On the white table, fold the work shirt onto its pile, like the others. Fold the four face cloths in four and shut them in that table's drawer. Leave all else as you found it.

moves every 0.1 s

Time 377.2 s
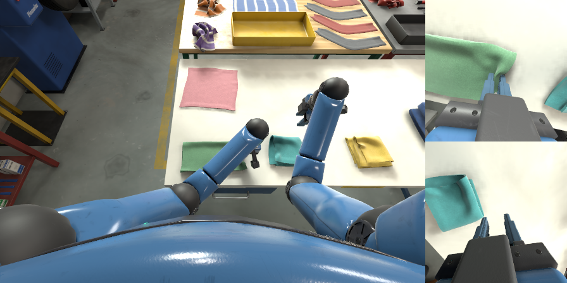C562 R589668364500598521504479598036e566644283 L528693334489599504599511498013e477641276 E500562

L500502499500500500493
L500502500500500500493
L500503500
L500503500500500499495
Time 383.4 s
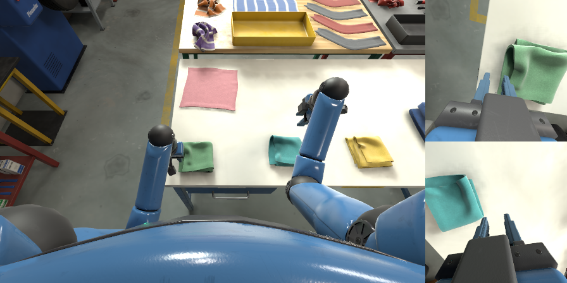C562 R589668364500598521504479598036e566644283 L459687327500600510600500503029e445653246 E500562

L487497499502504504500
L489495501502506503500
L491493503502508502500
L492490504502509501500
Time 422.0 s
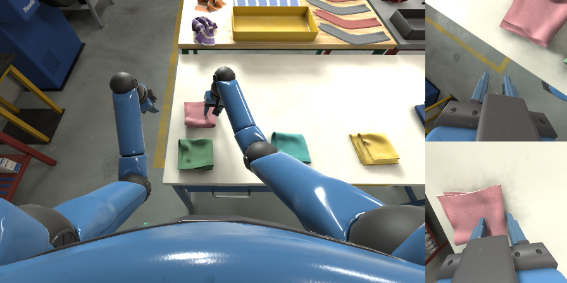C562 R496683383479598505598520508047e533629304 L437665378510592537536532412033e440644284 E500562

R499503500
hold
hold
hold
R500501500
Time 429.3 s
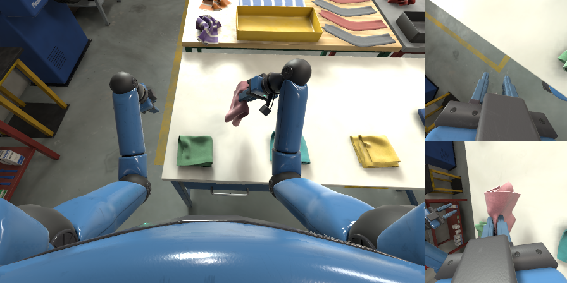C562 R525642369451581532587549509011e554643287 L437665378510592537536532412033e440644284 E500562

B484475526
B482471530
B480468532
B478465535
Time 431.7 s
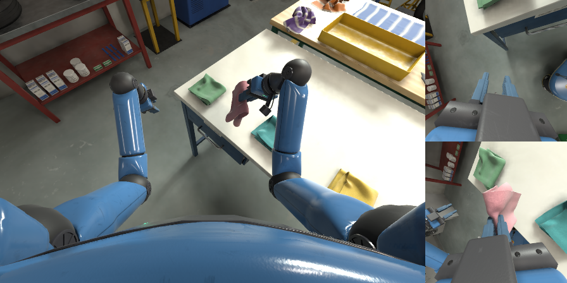C562 R525642370451581532587549508011e553643288 L437664378510592538536532412033e440644284 E500562

B486479522
B489483518
B491487514
B494491509
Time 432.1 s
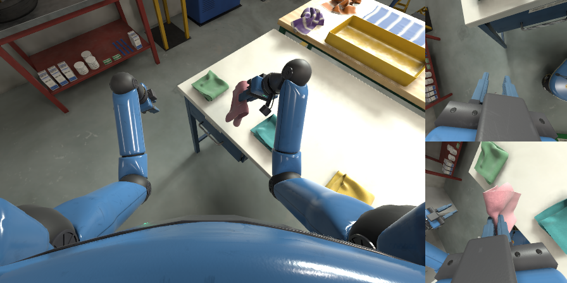C562 R525642370451581532587549508011e553643288 L437664378510592538536532412033e440644284 E500562

B497496505
hold
hold
hold
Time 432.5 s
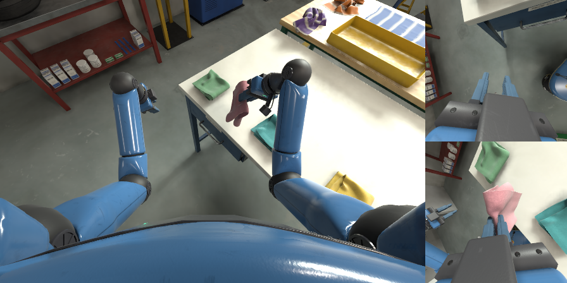C562 R525642369451581532587549508011e553643287 L437665378510592537536532412033e440644284 E500562

hold
hold
hold
hold
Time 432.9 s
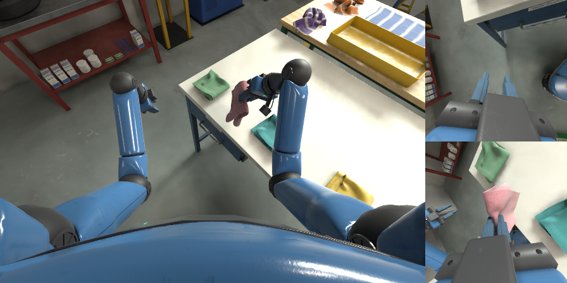C562 R525642370451581532587549508011e553643287 L437665378510592537536532412033e440644284 E500562

hold
hold
hold
hold
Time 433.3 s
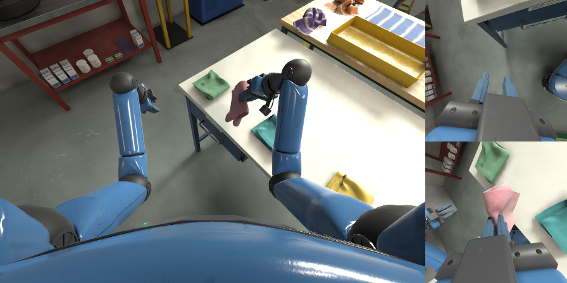C562 R525642369451581532587549508011e553643287 L437665378510592537536532412033e440644284 E500562

hold
hold
hold
hold
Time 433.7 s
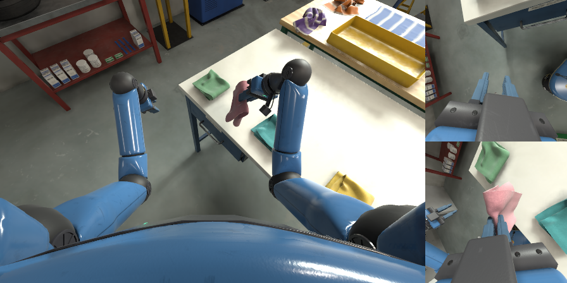C562 R525642369451581532587549508011e553643287 L437665378510592537536532412033e440644284 E500562

hold
hold
hold
L502502498500497497500
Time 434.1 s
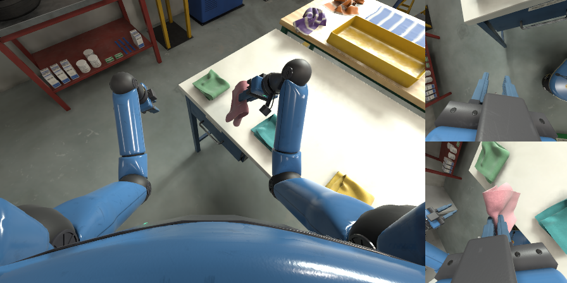C562 R525642369451581532587549508011e553643287 L437665378510592537536532412033e440644284 E500562

L504504496499494494500
L507507494498491492500
L509509493498488489500
L510510493498487488500
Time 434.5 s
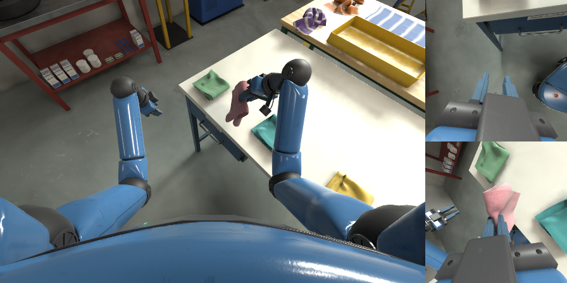C562 R525642369451581532587549508011e553643287 L440668376517591537551524418033e440646281 E500562

L510511494498487488500
L511511494497486488500
L512511494497486488500
L512511495498487488500
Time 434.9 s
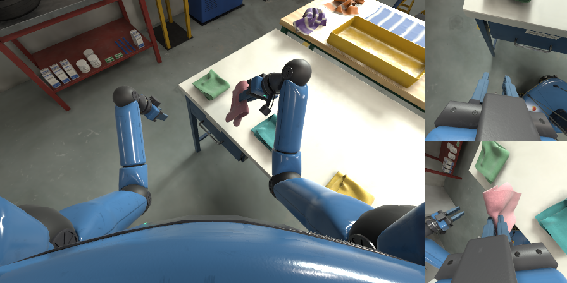C562 R525642369451581532587549508011e553643287 L445673373525589538571510430033e440647276 E500562

L512511495498487488503
L512511495498487488500
L513512496498487488500
L513512496498487487500
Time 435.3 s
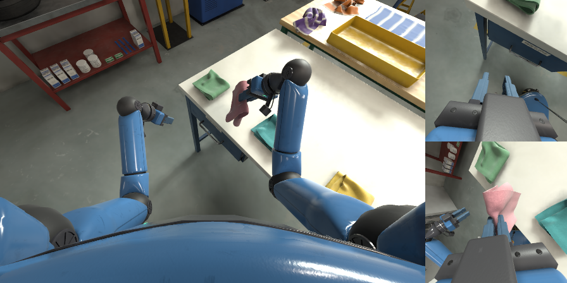C562 R525642370451581532587549508011e553643287 L450678371533585541584493446036e441649271 E500562

L513512496498487487496
L513512496498487488500
L514513496498487488500
L514513497496488488505
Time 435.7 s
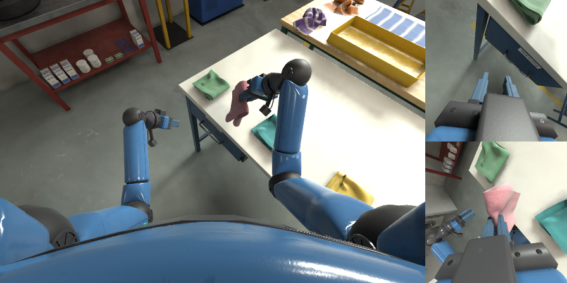C562 R525642369451581532587549508011e553643287 L456684370540579546590475465032e442651264 E500562

L514514496494489488500
L514514497494489487500
L516514498493489487500
L517514498493490487500
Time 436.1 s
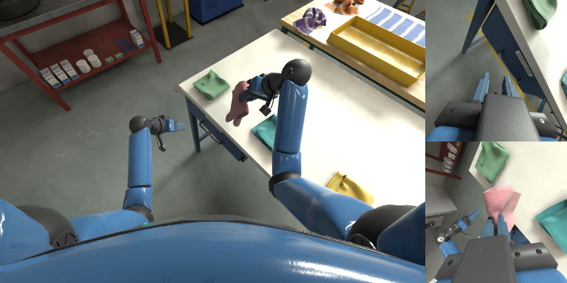C562 R525642369451581532587549508011e553643287 L463690369547575546588454484031e443652262 E500562

L518514499494490487503
L519515500493489487500
L519515501493489487500
L520515501494490487500
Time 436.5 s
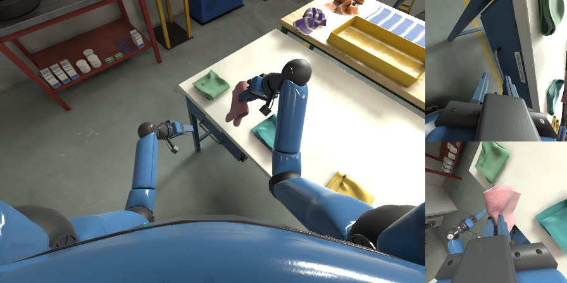C562 R525642370451581532587549508011e553643287 L470696369554570547579439501034e444652262 E500562

L520516502494489487494
L521516502493489488500
L522516503493490487500
L522517503493490487504
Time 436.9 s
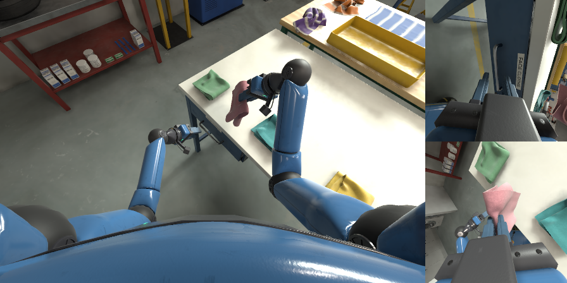C562 R525642370451581532587549508011e553643287 L481705370560563549561424523028e445651263 E500562

L521517503494490488500
L517513503495491490500
L512509502496494493500
L506504501498497496500
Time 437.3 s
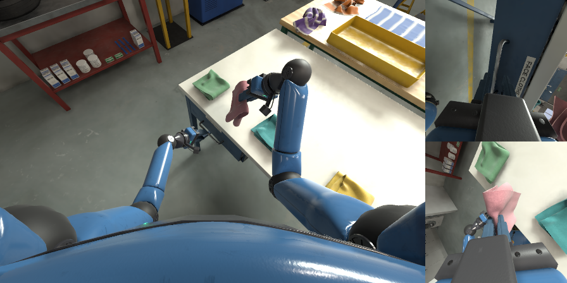C562 R525642369451581532587549508011e553643287 L489711371562558552545419536028e446651265 E500562

hold
hold
L502502501
L505504503
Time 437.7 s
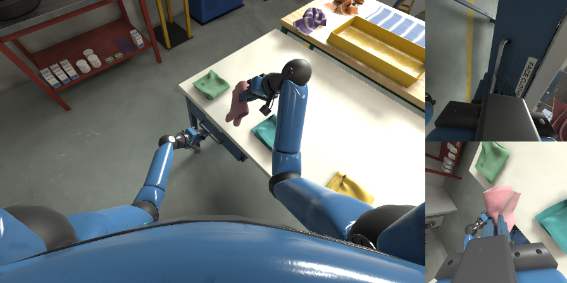C562 R525642370451581532587549508011e553643287 L489712372563557553544418537028e447651266 E500562

L508506506
L509508508
L507507507501500501500
L505505504
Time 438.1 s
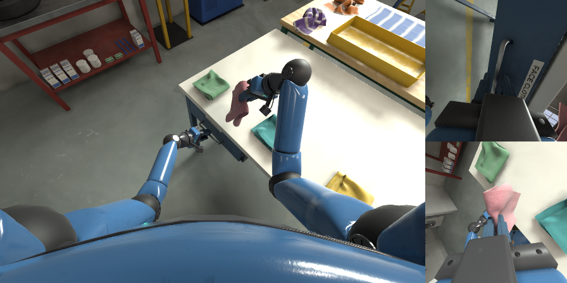C562 R525642369451581532587549508011e553643287 L493715375563557553544418537028e448649271 E500562

L503502501500500500500
hold
hold
hold
L501501501
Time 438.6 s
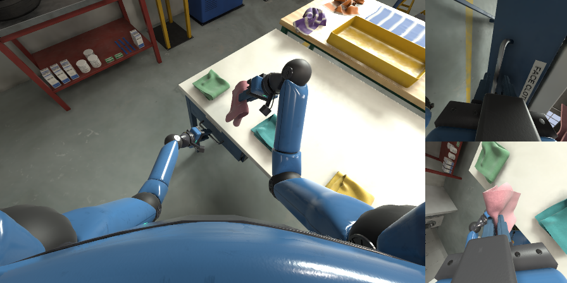C562 R525642370451581532587549508011e553643287 L494716375563557553544418537028e448649272 E500562

L502502502
L502502503
L503502504
L503502503
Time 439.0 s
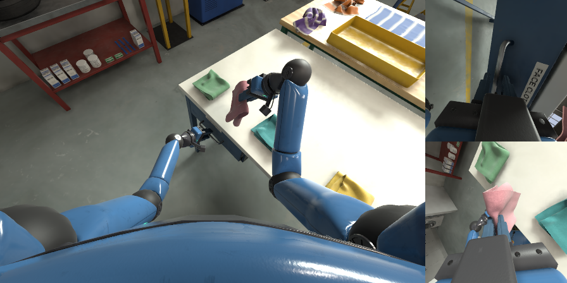C562 R525642369451581532587549508011e553643287 L495717377563557553544418537028e449648274 E500562

L503502502
L502501502
L501501501
hold
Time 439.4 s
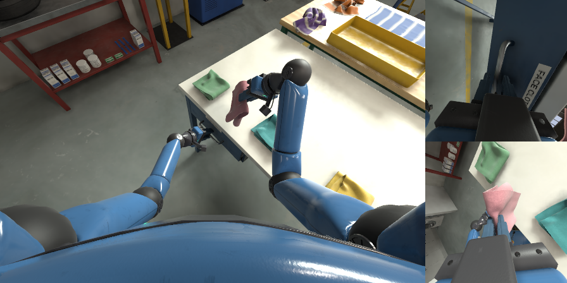C562 R525642369451581532587549508011e553643287 L496717377563557553544418537028e449648275 E500562

hold
L500499500500500499472
hold
hold
